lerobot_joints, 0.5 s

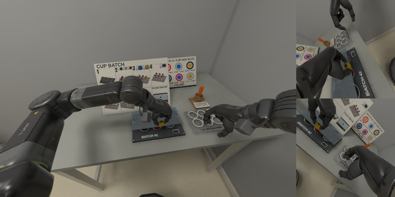R joints 120 57 -101 128 -100 59 -139, 441 -142 110, 0 0 -100, 82 57 0, 47, tips 15 16 125, 24 77 126, 7 77 126, -10 40 66, -22 39 60. L joints 92 45 -75 122 80 -67 20, 429 63 84, 0 0 -100, -53 85 0, 10, tips 15 -28 124, 16 -62 125, 7 -45 63, -10 -42 56, -22 -42 51. Torso joints 190. Base. Camera 156 26 462, 72 25 -65, 29 -96 -5
{"right_j1.pos": 120.2, "right_j2.pos": 57.4, "right_j3.pos": -101.3, "right_j4.pos": 127.7, "right_j5.pos": -100.4, "right_j6.pos": 58.9, "right_j7.pos": -138.6, "right_grip.pos": 49, "right_thumb_x.pos": 15.4, "right_thumb_y.pos": 15.8, "right_thumb_z.pos": 124.5, "right_index_x.pos": 23.8, "right_index_y.pos": 77.3, "right_index_z.pos": 125.6, "right_middle_x.pos": 6.6, "right_middle_y.pos": 77.4, "right_middle_z.pos": 125.8, "right_ring_x.pos": -10.2, "right_ring_y.pos": 40.0, "right_ring_z.pos": 66.0, "right_little_x.pos": -21.6, "right_little_y.pos": 39.3, "right_little_z.pos": 59.6, "left_j1.pos": 92.1, "left_j2.pos": 45.5, "left_j3.pos": -74.5, "left_j4.pos": 122.4, "left_j5.pos": 79.6, "left_j6.pos": -66.5, "left_j7.pos": 20.0, "left_grip.pos": 11, "left_thumb_x.pos": 15.3, "left_thumb_y.pos": -27.9, "left_thumb_z.pos": 123.9, "left_index_x.pos": 15.7, "left_index_y.pos": -61.9, "left_index_z.pos": 125.1, "left_middle_x.pos": 6.8, "left_middle_y.pos": -44.6, "left_middle_z.pos": 62.7, "left_ring_x.pos": -10.5, "left_ring_y.pos": -42.4, "left_ring_z.pos": 55.9, "left_little_x.pos": -21.9, "left_little_y.pos": -41.7, "left_little_z.pos": 51.0, "t1.pos": 190.1, "forward.pos": 0.0, "left.pos": 0.0, "turn_left.pos": 0.0}

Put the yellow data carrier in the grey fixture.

{"right_j1.pos": 120.2, "right_j2.pos": 57.4, "right_j3.pos": -101.3, "right_j4.pos": 127.8, "right_j5.pos": -100.4, "right_j6.pos": 58.9, "right_j7.pos": -138.5, "right_grip.pos": 48, "right_thumb_x.pos": 15.4, "right_thumb_y.pos": 15.9, "right_thumb_z.pos": 124.5, "right_index_x.pos": 23.8, "right_index_y.pos": 77.3, "right_index_z.pos": 125.6, "right_middle_x.pos": 6.6, "right_middle_y.pos": 77.5, "right_middle_z.pos": 125.8, "right_ring_x.pos": -10.2, "right_ring_y.pos": 39.9, "right_ring_z.pos": 66.0, "right_little_x.pos": -21.5, "right_little_y.pos": 39.5, "right_little_z.pos": 59.2, "left_j1.pos": 89.6, "left_j2.pos": 32.7, "left_j3.pos": -77.1, "left_j4.pos": 113.7, "left_j5.pos": 76.2, "left_j6.pos": -64.2, "left_j7.pos": 15.9, "left_grip.pos": 0, "left_thumb_x.pos": 15.9, "left_thumb_y.pos": -38.8, "left_thumb_z.pos": 120.9, "left_index_x.pos": 17.2, "left_index_y.pos": -51.6, "left_index_z.pos": 121.9, "left_middle_x.pos": 6.8, "left_middle_y.pos": -44.6, "left_middle_z.pos": 62.6, "left_ring_x.pos": -10.8, "left_ring_y.pos": -42.7, "left_ring_z.pos": 55.5, "left_little_x.pos": -21.3, "left_little_y.pos": -41.0, "left_little_z.pos": 51.2, "t1.pos": 190.1, "forward.pos": 0.1, "left.pos": 0.0, "turn_left.pos": 0.0}
